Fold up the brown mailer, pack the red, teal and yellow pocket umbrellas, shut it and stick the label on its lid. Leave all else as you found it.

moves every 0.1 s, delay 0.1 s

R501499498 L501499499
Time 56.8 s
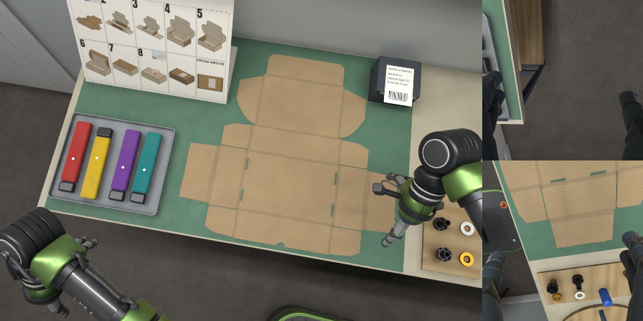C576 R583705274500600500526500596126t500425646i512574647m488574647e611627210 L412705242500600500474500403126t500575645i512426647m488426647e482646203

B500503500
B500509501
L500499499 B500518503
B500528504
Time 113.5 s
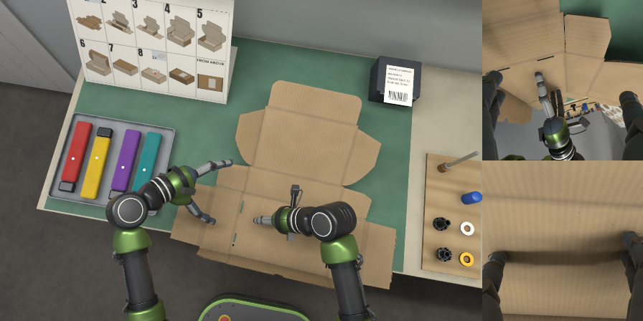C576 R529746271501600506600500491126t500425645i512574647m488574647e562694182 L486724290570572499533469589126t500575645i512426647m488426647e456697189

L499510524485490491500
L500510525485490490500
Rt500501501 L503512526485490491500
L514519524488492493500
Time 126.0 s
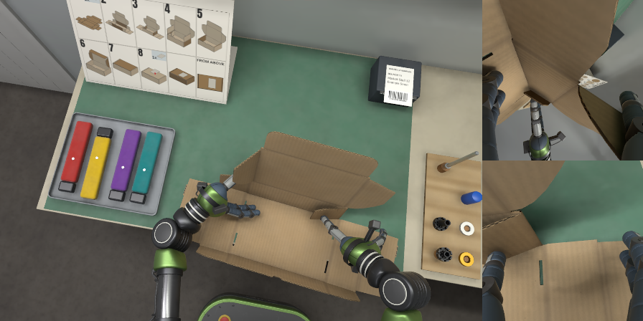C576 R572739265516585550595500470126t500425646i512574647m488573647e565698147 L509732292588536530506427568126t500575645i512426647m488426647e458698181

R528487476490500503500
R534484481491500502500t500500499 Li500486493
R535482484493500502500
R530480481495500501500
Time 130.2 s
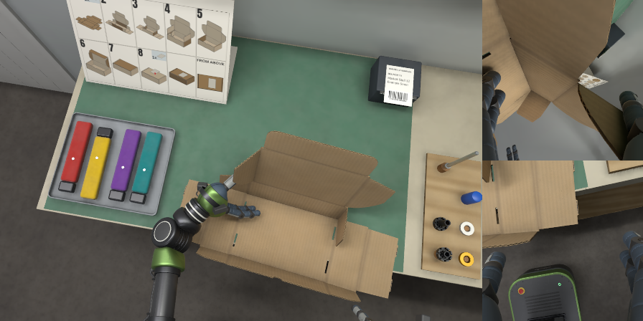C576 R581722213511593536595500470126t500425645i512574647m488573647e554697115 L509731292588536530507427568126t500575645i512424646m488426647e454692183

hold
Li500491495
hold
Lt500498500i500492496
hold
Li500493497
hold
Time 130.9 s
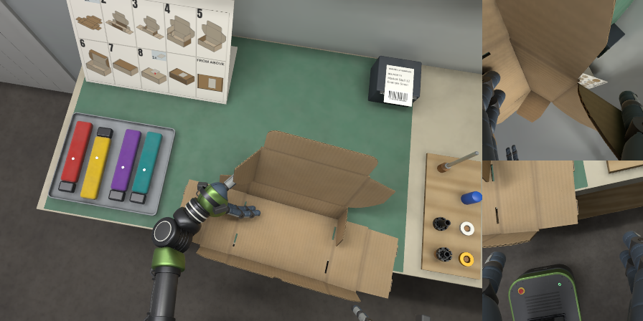C576 R581722213511593536595500470126t500425645i512574647m488573647e554697115 L509731292588536530507427568126t500575646i512424646m488426647e454692183

Li500493497
hold
Li500494497
hold
R500503499 L500500500500500500500i500494498
R499508498
R499515497 L501501500i500495498
R498521495500499500500 L501502498
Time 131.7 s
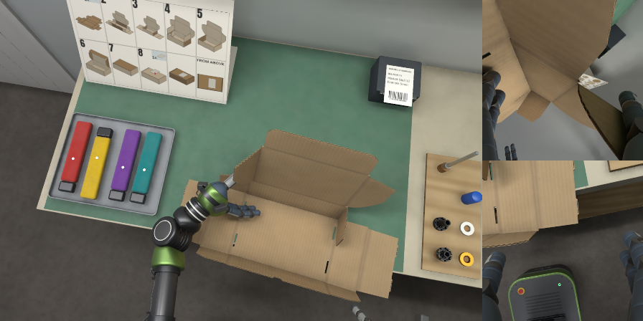C576 R581724213511593536595500470126t500425645i512574647m488573647e554697115 L509731292588537529507428569126t500575645i512424646m488426647e454692183

R498528496 Li500496498
R499532500 Li500496498
R500535505 Li500496498
R503535508 Lt500501500i500496498
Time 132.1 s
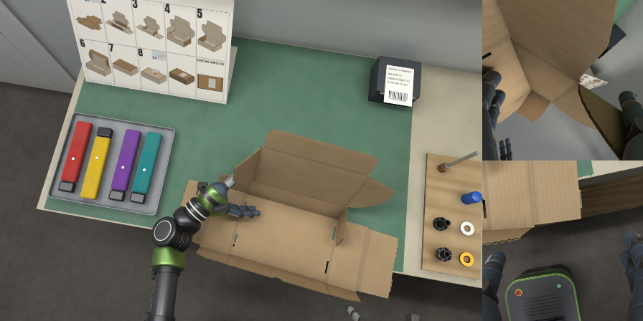C576 R581733213511593536596500470126t500425645i512574647m488573647e553697112 L509731292588537529507428569126t500575645i512425646m488426647e454692183

R505528512 Li500497498
R506516515500500500500 Li500497499
R507504519499500500500
R507497521498500501500 Lt500499501
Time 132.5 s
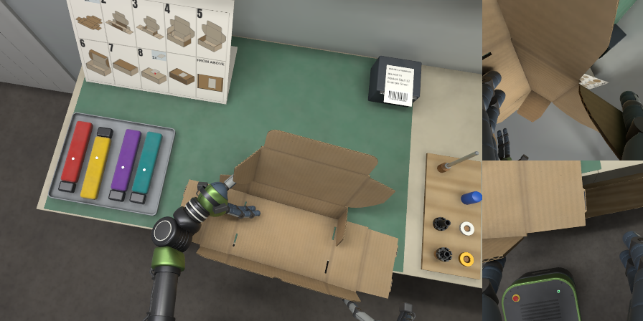C576 R582742217511593536596500470126t500425645i512574647m488573647e554697114 L509732292588537529507428569126t500576645i512425646m488426647e454692183

R506495522497500501500 Li500497499
R503495523496500501500
R499495522496500501500t500500501 Lt500498500i500497499
R495495522496500501500
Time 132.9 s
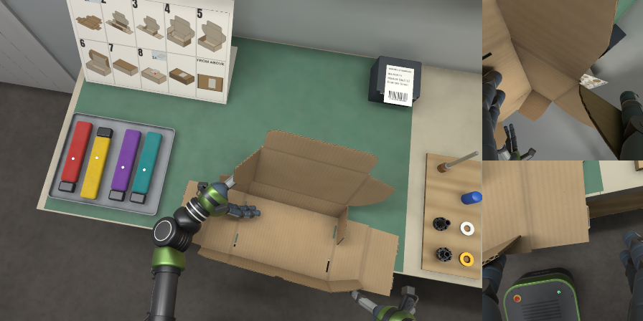C576 R584741224510594532596500471126t500425645i512574647m488573647e559698123 L509732292588537529507428569126t500576646i512425647m488426647e454692183

R492494521496500501500 Lt500498500i500498499
R489494520496500501500
R487494518496500502500t500499499 L500501499
R485495516496501502500
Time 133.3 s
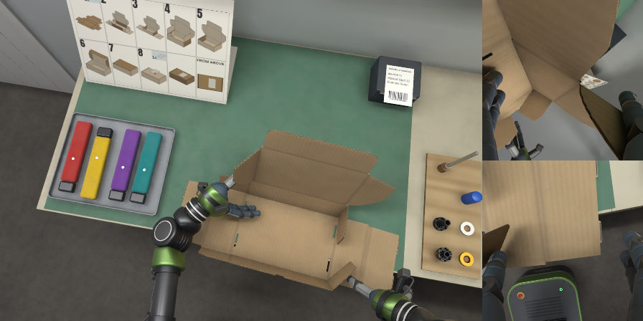C576 R582739232509596527596500471126t500426647i512574647m488573647e562698131 L509732292588537529507428569126t500575645i512426647m488426647e454692183

R483496513496501502500t500498498
R480496510496500501500t500497499
R479497507497500501500t500497499
R480498505497500501500t500497499
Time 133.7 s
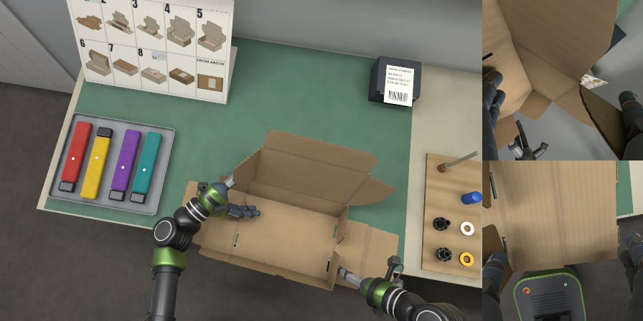C576 R576738236507597522596500471126t500426646i512574647m488573647e564698136 L509732292588537529507428569126t500575645i512426647m488426647e454692183

R482499503498500501500 Li500497498
R485499501498500501500
R490500499498500501500 Lt500500501
R494500499t500498499
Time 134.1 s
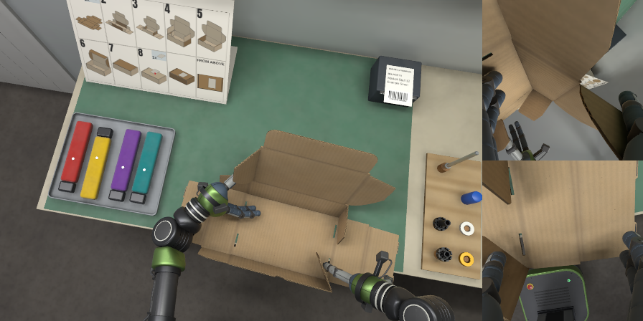C576 R570737237506598520596500470126t500425646i512574647m488573647e563697138 L509732292588536529507428569126t500575645i512426646m488426647e454692183

hold
Li500497499
R500499499 Lt500499500
Li500498500
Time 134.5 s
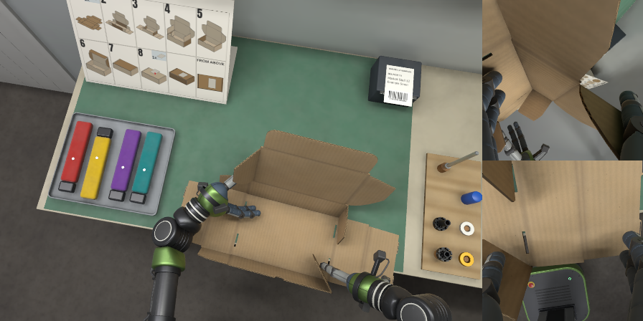C576 R569738237506598519596500470126t500424645i512574647m488573647e563697139 L509732292588536529506428569126t500576646i512426646m488426647e454692183

hold
hold
Rt500500499
R499500499 Li500497499
R497500499500499500500t500499500
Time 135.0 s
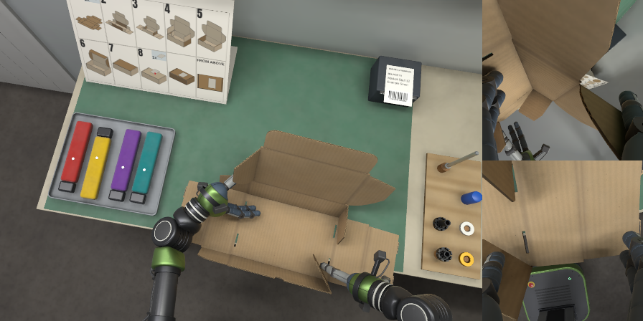C576 R569737237506598519596500470126t500424645i512574647m488573647e563697139 L509732292588537529507428569126t500575646i512426647m488426647e454692183

R494501499499499500500t500500501
R492501499498498501500
R490501498497498501500
R488502495497499501500
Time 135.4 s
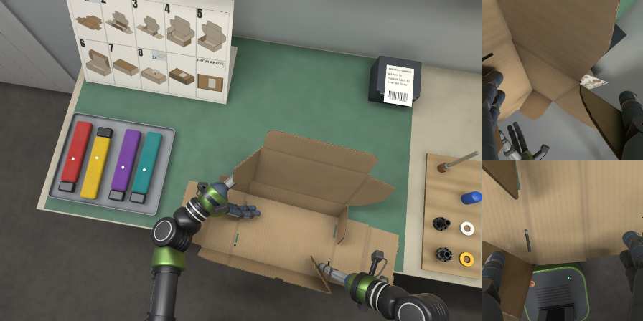C576 R568738237505598518596500471126t500425646i512574647m488573647e563697139 L509732292588537529507428569126t500575646i512426647m488426647e454692183

R486502493497500501500
R486503491497500501500t500499499
R488504491497500501500
R489504491497500501500 Li500496498
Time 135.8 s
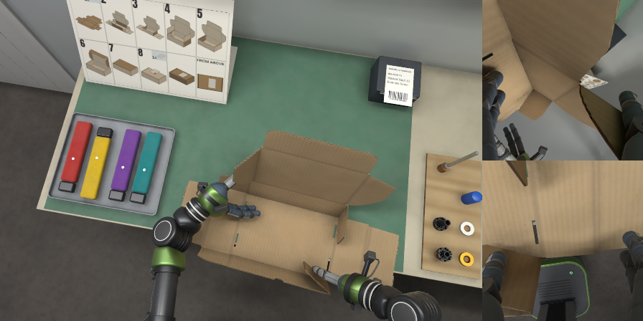C576 R563739235504599514596500472126t500425646i512574647m488573647e563697139 L509732292588537529507428569126t500575646i512426647m488426647e454692183

R492504491
R494504492498500501500
R496503493
hold
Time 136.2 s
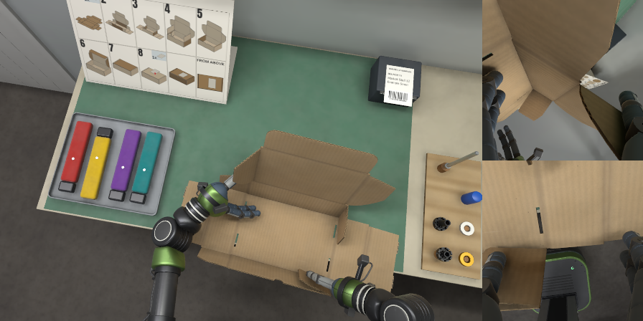C576 R560740232503599512596500472126t500425645i512574647m488573647e562698137 L509732292588537529507428569126t500575646i512426647m488426647e454692183

R499501497
hold
hold
hold
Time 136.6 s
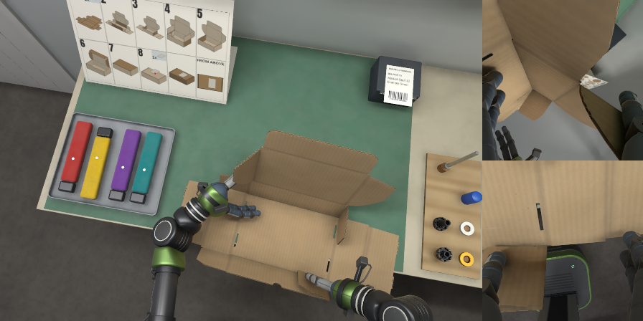C576 R560741232502599511596501472126t500425645i512574647m488573647e562698136 L509732292588537529507428569126t500575646i512426647m488426647e454692183

R503498503500499499500
R506496507501499499500
R510493511503500499500 Lt500500499
R514492513504500499500t500500501
R520492512505500498500
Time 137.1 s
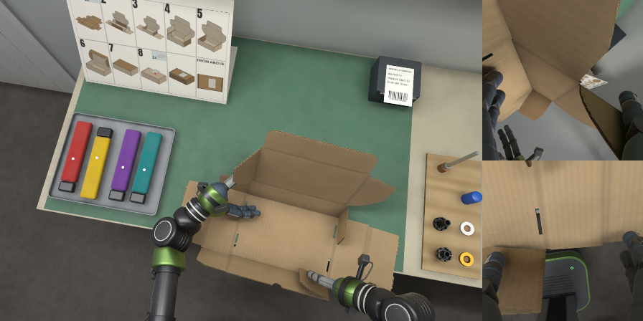C576 R561740233503599512596500472126t500424645i512574647m488573647e562697138 L509732292588536529507428569126t500575645i512426647m488426647e454692183

R525493511507500498500
R529495507508500497500
R532496504510500497500t500501500
R531498499510498497500 Lt500500501
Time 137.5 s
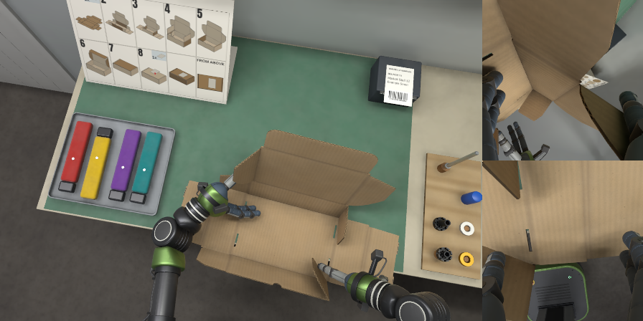C576 R569737238505598519596501472126t500424646i512574647m488573647e563697139 L509732292588537529507428569126t500575645i512426647m488426647e454692183

R527500496510497497500
R522501494508496498500 Lt500500501
R516501494507496498500 Li500496498
R510500495
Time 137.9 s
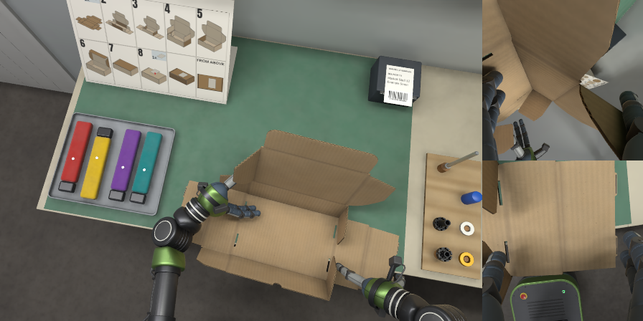C576 R578737237507595530597500475126t500425646i512574647m488573647e563698135 L509732292588536529507428569126t500576645i512426647m488426647e454692183

hold
hold
hold
Lt500499500i500496499
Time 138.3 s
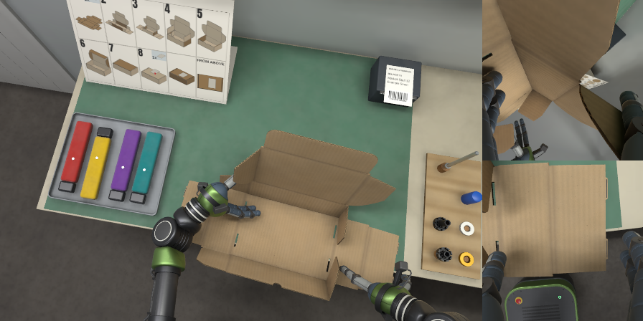C576 R581737236508594534597500477126t500425646i512574647m488573647e563698134 L509732292588536529507428569126t500575646i512426646m488426647e454692183

Lt500498500
R501500499501499500500t500508500i500492500m500492500 L500501499
R503500497503498500500t500512500i500488500m500488500
R505500493506495499500i500489500m500489500
R508500490509493499500t500510499i500489499m500489499
R510501487512491499500t500510500i500489500m500489500 Lt500501500
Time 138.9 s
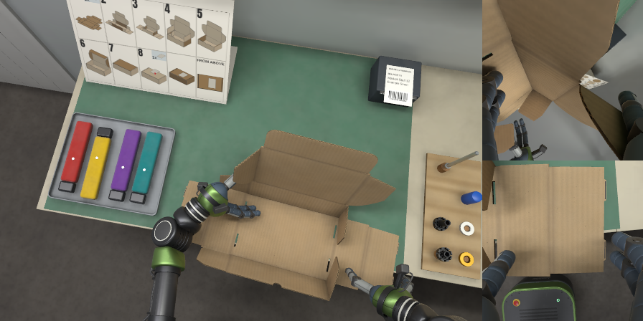C576 R582737235507592538598501481107t500437646i512561647m488561647e563698133 L509732292588537529507428569126t500574645i512426647m488426647e454692183

R511502485514490498500t500511500i500489500m500489500
R510503484515489498500t500511500i500488500m500488500
R510504484516489499500t500511500i500488500m500488500
R510507483517489500500t500511500i500490500m500495500
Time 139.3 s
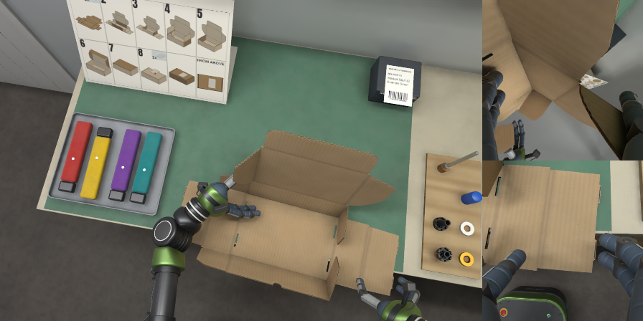C576 R585738231503585552600501493079t500451646i512547647m488546647e560698126 L509732292588537529507428569126t500575645i512426647m488426647e454692183

R509511483518490500500t500504500i500495500m500495500
R509514482518490501500t500504500i500497500
R510515482518491501500t500504500i500497500m500496500
R511514483518491501500t500502500i500499500m500498500 Lt500499501i500496498
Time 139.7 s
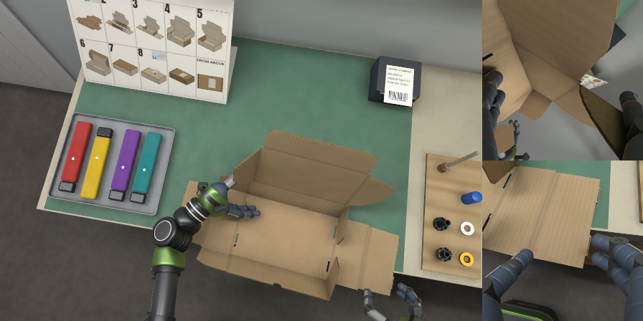C576 R588741225495572569600501505065t500458646i512540647m488540647e556698120 L509732292588536529507428569126t500575645i512426647m488426647e454692183

R510515484518492501500t500504499i500496499m500496499
R509516487519494501500t500500499i500501500m500499500
R508519491519497502500t500499500i500501500m500501500
R509521495520499503500 Li500496498
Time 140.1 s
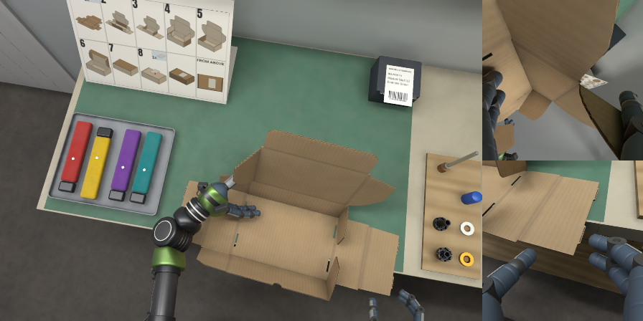C576 R591746221488556582599500514060t500461645i512538646m488538646e554698120 L509732292588536529507428569126t500575646i512426647m488426647e454692183

R509523498520501503500m500501500
R510520504518503502500 Lt500499500
R511514513514505501500
R511508519510506501500
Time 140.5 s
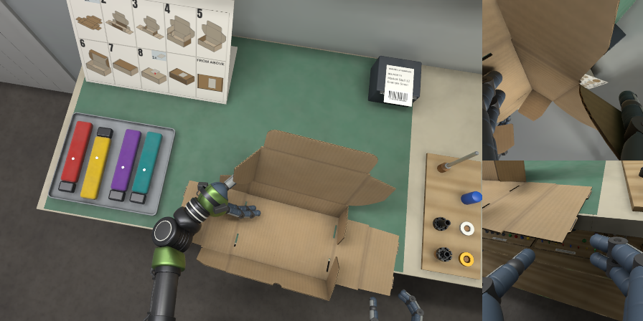C576 R595753221488535593599500513062t500460646i512539647m488539646e556698123 L509732292588536529507428569126t500575646i512426646m488426647e454692183

R509503520507506501500
R506501515
R503500508502502500500
R501499503501501500500
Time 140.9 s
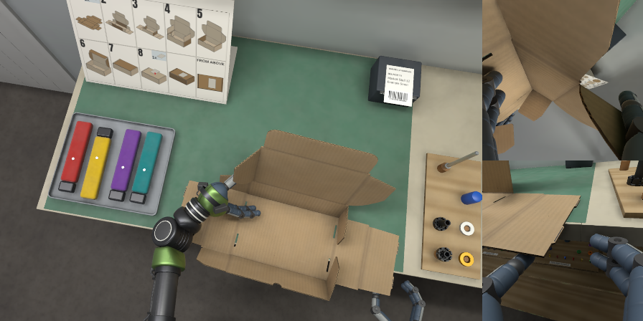C576 R598754228493528596600500508062t500460646i512539647m488539646e560698127 L509732292588536529507428569126t500575646i512426646m488426647e454692183

hold
Li500496499
hold
Rt500496500i500505500m500504500
R501495499t500488500i500513500m500513500 L500501499502500500500
R502489500499500500500t500483500i500517500m500517500 L500501498503500500500t500501500
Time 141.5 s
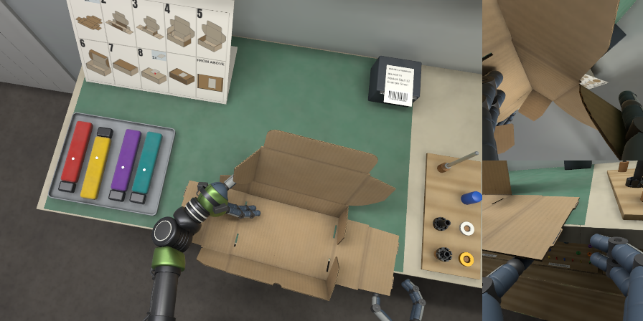C576 R598754228493527596600500507064t500459646i512540647m488540646e561698127 L509732292588537529507428569126t500575646i512426647m488426647e454692183

R504483499498500500500 L500500498504500500500
R504478499497500500500 L499500498505500499500
R504473500497499501500 L499500497505500499500
R504468503496498502500t500498500 L499500497506499499500t500499500i500496498
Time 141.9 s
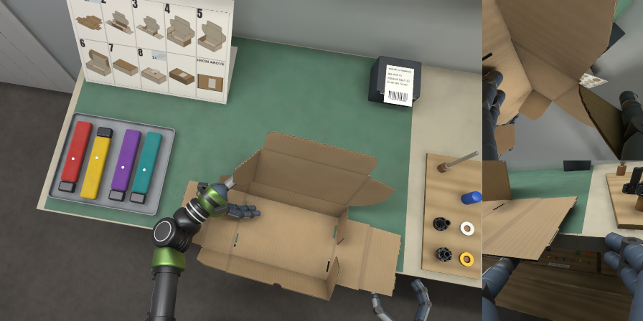C576 R599750228493529595600500507096t500443646i512556647m488556647e559698126 L509731291589535530506427568126t500576646i512426647m488426647e454692183

R501467506494496504500 L499499496507499499500
R496467508493494507500t500499499 L499499496507500499500
R491471510492492511500 L499499496507500499500t500500499
R488476511491492516500 L499498497507500499500
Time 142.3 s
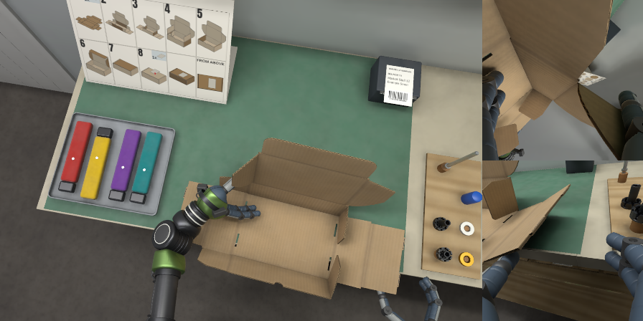C576 R599739229488535593599505510098t500441646i512556647m488556647e559698126 L509731291589532532505423564126t500574646i512427647m488426647e454692182

R487483510491493519500 L500499496507500499500i500494497
R486490508492494520500t500500501 L500499496506500499500t500501500
R486495506493495521500 L499499496506500499500i500495498
R486498505493496521500 L499499497505500499500t500501500
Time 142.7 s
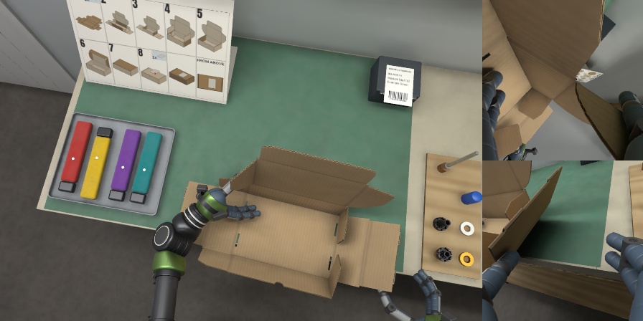C576 R595733233473540588595526517098t500442645i512556647m488556647e564698130 L509730290590528534503419559126t500575645i512426646m488426647e454692182

R488499504494497520500 L499500497505500500500
R489499503494497517500t500499499 L499500497504500500500
R490499502496498514500
R492499501496498511500
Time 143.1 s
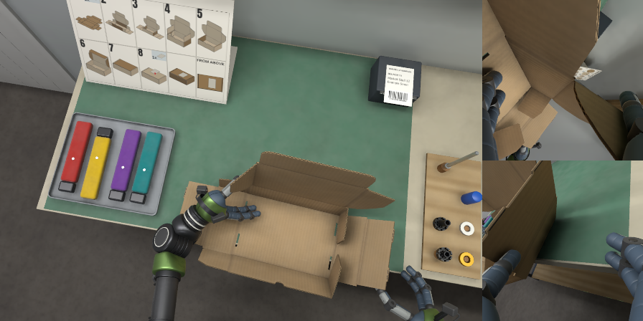C576 R590733235460539583586548518097t500443646i512556647m488556647e567698133 L509730289590526535502417556126t500575645i512426646m488426647e454692182

R495499501498499507500
hold
hold
R499499499t500498500
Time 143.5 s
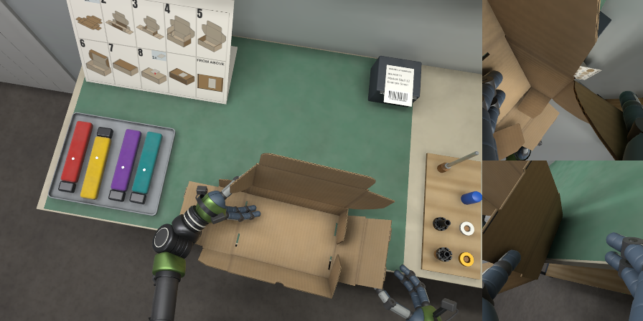C576 R588733235455537581580557518097t500443645i512556647m488556647e569697135 L509730289590526535502417555126t500575645i512426646m488426647e454692182

hold
hold
R497499500499500503500 L499500499502500500500t500500501
R495500500497500506500 L499500498
